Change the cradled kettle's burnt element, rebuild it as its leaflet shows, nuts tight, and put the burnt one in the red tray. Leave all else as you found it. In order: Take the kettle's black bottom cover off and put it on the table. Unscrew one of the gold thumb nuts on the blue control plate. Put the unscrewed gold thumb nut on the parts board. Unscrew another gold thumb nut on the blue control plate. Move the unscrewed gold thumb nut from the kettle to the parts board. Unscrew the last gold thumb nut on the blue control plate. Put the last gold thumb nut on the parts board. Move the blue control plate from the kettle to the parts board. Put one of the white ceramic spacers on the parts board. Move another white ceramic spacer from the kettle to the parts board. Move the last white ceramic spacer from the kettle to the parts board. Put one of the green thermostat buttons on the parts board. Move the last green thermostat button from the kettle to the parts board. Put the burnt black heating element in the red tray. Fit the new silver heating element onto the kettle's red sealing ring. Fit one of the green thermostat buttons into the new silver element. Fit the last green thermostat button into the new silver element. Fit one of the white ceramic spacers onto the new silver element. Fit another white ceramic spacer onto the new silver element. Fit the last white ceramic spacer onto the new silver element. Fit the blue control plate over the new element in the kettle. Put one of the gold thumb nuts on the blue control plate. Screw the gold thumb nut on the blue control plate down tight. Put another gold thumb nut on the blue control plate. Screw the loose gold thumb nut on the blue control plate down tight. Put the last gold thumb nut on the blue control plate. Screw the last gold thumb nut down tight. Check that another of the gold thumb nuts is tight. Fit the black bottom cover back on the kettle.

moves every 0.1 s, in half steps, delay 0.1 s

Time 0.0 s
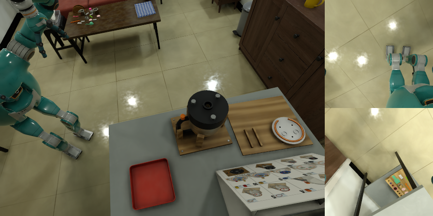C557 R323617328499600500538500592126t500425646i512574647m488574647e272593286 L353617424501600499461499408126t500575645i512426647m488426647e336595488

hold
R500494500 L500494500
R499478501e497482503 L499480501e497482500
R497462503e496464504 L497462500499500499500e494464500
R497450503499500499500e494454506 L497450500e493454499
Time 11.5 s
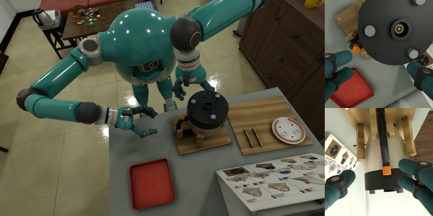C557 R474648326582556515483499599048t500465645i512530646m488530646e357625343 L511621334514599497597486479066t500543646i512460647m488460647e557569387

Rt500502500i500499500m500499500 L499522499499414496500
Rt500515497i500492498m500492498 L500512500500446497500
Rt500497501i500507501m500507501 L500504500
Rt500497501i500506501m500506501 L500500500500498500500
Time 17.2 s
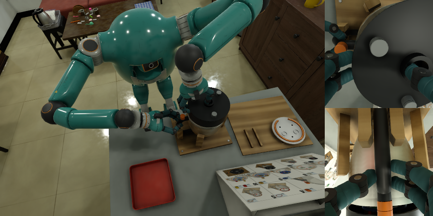C557 R498661331582555516480500598012t500490644i512520646m488520646e377632334 L515633335515599503597485520055t500537645i512465646m488465646e559571387

R494496500t500499500i500501500m500501500 L499484501
R487492498t500498500i500503500m500503500 L499486501
R476484496t500498500i500504500m500504500 L500486500
R462476493500502500500t500488500i500508500m500508500 L500486500
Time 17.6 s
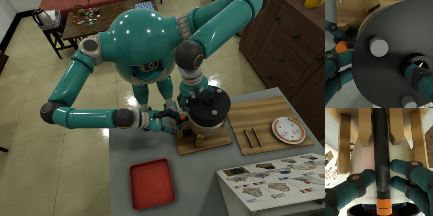C557 R497660331582555516480500598017t500488645i512521646m488522646e375632335 L515630335515599502597485520055t500537645i512465646m488465646e558571387

R427454488500516500500t500482501i500512500m500511500e428458529 L500486500
R394436483500534500500t500484501i500508500m500507500e389432553 L500486500
R381430482499540499500i500503500m500503500e380426572 L499484501
R383438483500540500500e396432582 L499484501
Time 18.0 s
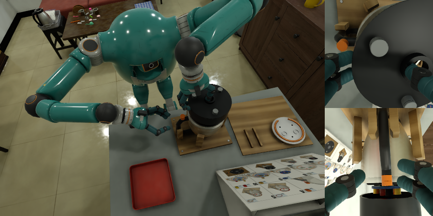C557 R478649327584555502498501600044t500471645i512532646m488531646e354619345 L515627335515599503597485520055t500537645i512465646m488465646e558570388

R386440480500538500500t500498500e404436594 L499484499
R390450482501536499500 L501488499
R393452482501536499500 L500486500
R394454483501534501500 L494486500
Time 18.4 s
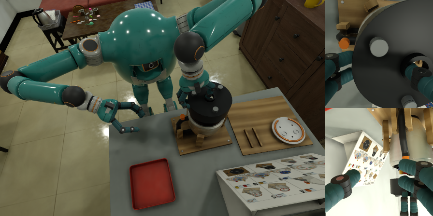C557 R456638323582554480523501597046t500468646i512531646m488531646e339609361 L515624335515599503597485520055t500537645i512465646m488465646e557569388

R400460483501532501500 L475490500500506497500
R403464483500532500500 L446494499501510499500
R407466482500530500500 L414496498500512500500
R411468484500528500500 L391498498500512500500e424484468
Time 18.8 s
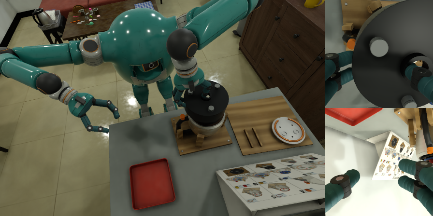C557 R431628318573555458549500587046t500468646i512531646m488531646e328597388 L507622335515599502598484515055t500537645i512465646m488465646e550567384

R415472485500526500500 L378498499500512500500e408484467
R418474485500526500500 L376500499500514500500
R422474487500526500500e495492558 L377500497500514500500
R427476488500524500500e497494554 L377504497500512500500
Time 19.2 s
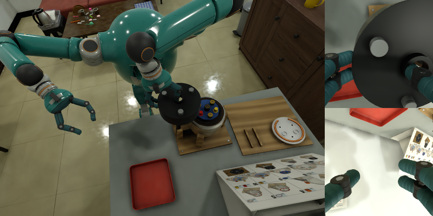C557 R415623315564555446564500577046t500468646i512531646m488531646e326593401 L484622334516599501599484506055t500537645i512465646m488465646e534565378

R432480488500522500500 L381516499500512500500
R438484488500520500500 L393538499500512500500
R463490491500512500500 L424572499500512500500
R489496497 L453602501499514501500
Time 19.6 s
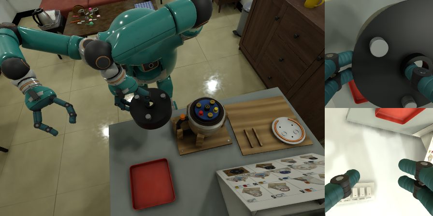C557 R400618312554554436576500565046t500468646i512531646m488531646e326592411 L458626334516599500599484497055t500537645i512465646m488465646e513568373

L477618500499514501500
L492622500500512500500
L499624501500512500500
L499622501499512501500
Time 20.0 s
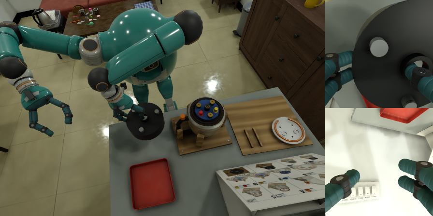C557 R398618312553555435577500564046t500468646i512531646m488531646e326592412 L451654333517599498598483486055t500537645i512465646m488465646e508581365

L501614501500512500500
L501604501500512500500
L501580501500508500500
L500556500500504500500
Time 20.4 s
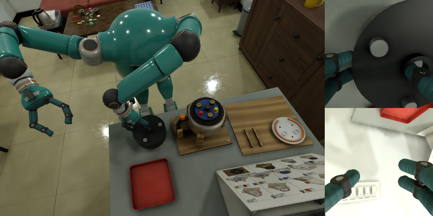C557 R398618311553555435577500564046t500468646i512531646m488531646e326592412 L451676333516599497596483478055t500537645i512465646m488465646e506589360

L500528500
L500508500
hold
hold
